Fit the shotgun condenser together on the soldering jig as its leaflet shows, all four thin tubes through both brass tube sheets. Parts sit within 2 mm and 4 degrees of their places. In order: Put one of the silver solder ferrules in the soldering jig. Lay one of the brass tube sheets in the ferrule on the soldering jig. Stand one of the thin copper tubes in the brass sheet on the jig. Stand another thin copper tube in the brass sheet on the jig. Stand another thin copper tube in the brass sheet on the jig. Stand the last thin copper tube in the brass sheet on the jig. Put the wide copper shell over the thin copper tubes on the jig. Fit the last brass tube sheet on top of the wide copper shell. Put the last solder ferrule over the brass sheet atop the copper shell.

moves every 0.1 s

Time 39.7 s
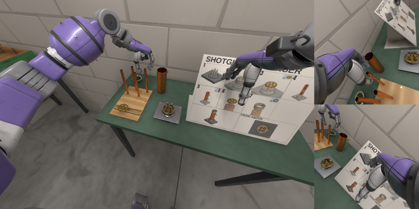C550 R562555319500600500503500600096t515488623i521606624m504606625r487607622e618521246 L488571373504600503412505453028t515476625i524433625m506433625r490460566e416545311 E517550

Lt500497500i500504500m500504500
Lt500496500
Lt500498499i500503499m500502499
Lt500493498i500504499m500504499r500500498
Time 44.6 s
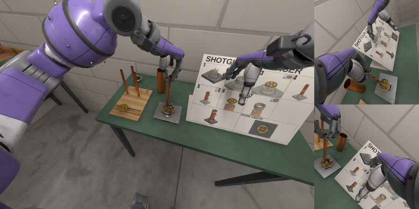C550 R562555319500600500503500600096t515488623i521606624m504606625r487607622e618521246 L514556334507600504412508453002t515463624i523448625m506444625r490457556e422541314 E517550

L500508500
L499506500
hold
L500501500
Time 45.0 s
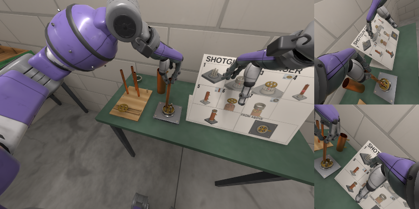C550 R562555319500600500503500600096t515488623i521606624m504606625r487607622e618521246 L514558334507600503412508453002t515463624i523448625m506444625r490457556e421542314 E517550

hold
hold
hold
L498509499501500499500
L497518498502500498500
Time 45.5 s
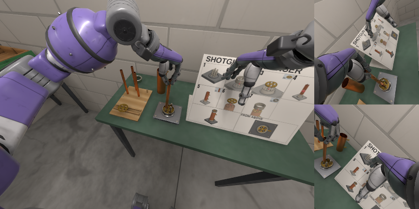C550 R562555319500600500503500600096t515488623i521606624m504606625r487607622e618521246 L514561334508600504412509453002t515463624i523448625m506444625r490457556e420543313 E517550

L497520498
L499515499t498486495i500503499m500512494
L501510500
L501506501t497491497i500500499m500509495
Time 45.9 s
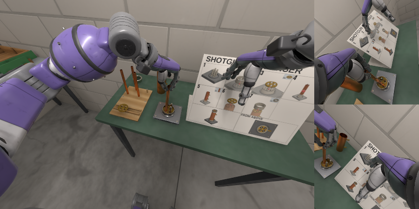C550 R562555319500600500503500600096t515488623i521606624m504606625r487607622e618521246 L514567333509599505412510453003t515464624i524448625m507444625r490457556e418546311 E517550

Lm499509496
L500501500m498510495
hold
hold
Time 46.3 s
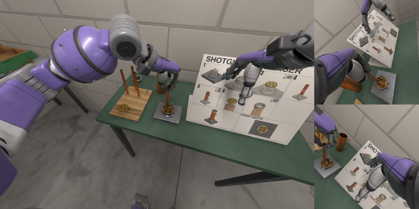C550 R562555319500600500503500600096t515488623i521606624m504606625r487607622e618521246 L514567333509599505412510453003t513464624i523447624m505444625r490457556e418547311 E517550

Lt499493498i500501500m500508496
Lt500498499m501502499
Lt500501500i500499500m501499500
Lt500501500i500498500m500498500
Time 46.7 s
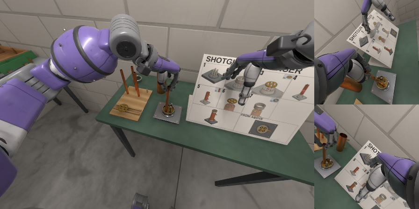C550 R562555319500600500503500600096t515488623i521606624m504606625r487607622e618521246 L514567333509599505412510453006t514466624i523447624m506442626r490457556e418547311 E517550

Lt500501500i500497500m500498500
Lt500502500i500497500m500498500
Lt500505500i500493500m500494500r500501502
Lt501505500i500493500r500501505
L500500499t501503501i500493501r500503506
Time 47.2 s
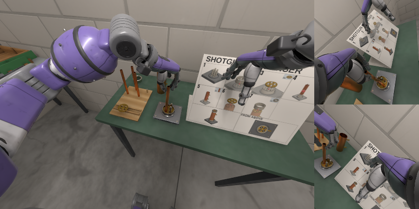C550 R562555319500600500503500600096t515488623i521606624m504606625r487607622e618521246 L514567333509599505412510453016t514470624i523440624m506437626r490458558e418547311 E517550

Lm500499500r500502506
Lr500501505
Lr500500504
L500498501
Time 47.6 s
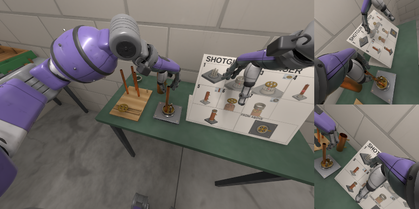C550 R562555319500600500503500600096t515488623i521606624m504606625r487607622e618521246 L514567333509599505412510453020t514471625i523436625m506435626r490460565e418547311 E517550

L498487502
L494478505e497486502
L481482517
L467492529499500501500
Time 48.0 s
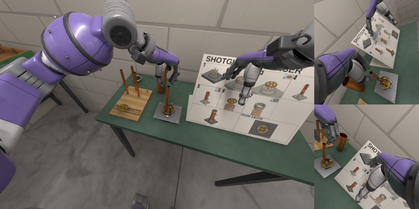C550 R562555319500600500503500600096t515488623i521606624m504606625r487607622e618521246 L511561336509599505412510453020t514471625i523436625m506435626r490460566e416543311 E517550

L458499536
L456500537499500501500
L456500536499500502500
L455500537499500502500
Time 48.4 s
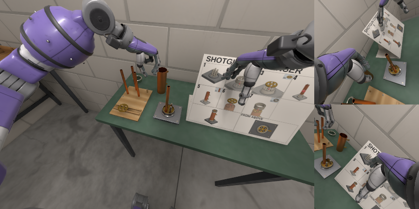C550 R562555319500600500503500600096t515488623i521606624m504606625r487607622e618521246 L493560351507600504412508453020t514471625i523436625m506435626r490460566e407541305 E517550

L458503535499500502500
L462506532
L472509524
L483511514500499501500
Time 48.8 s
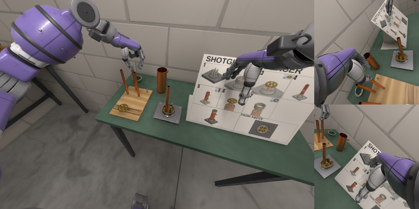C550 R562555319500600500503500600096t515488623i521606624m504606625r487607622e618521246 L477562364506600502412506453020t514471625i523436625m506435626r490460566e405541303 E517550

L492510506
L497507502
hold
L500501500
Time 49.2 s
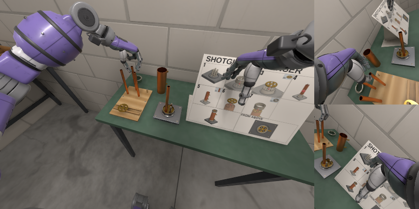C550 R562555319500600500503500600096t515488623i521606624m504606625r487607622e618521246 L475565365505600502412505453020t514471625i523436625m506435626r490460566e404542303 E517550

Le499496500
hold
hold
hold
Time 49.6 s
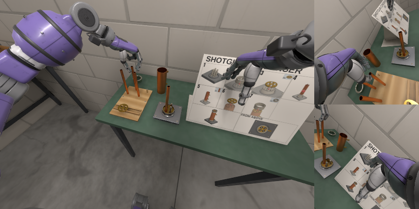C550 R562555319500600500503500600096t515488623i521606624m504606625r487607622e618521246 L475565365505600502412505453020t514471625i523436625m506435626r490460566e404541303 E517550

L500507500
L500514499
L500517499
L500514500500501500500
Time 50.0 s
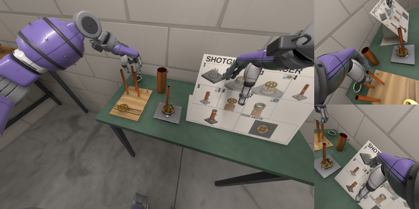C550 R562555319500600500503500600096t515488623i521606624m504606625r487607622e618521246 L475570365505600502412505453020t514471625i523436625m506435626r490460566e403543302 E517550

L500508500
hold
L500500500
hold
Lt501495499i500502500m500504499
Lt501493499i500505500m500506499
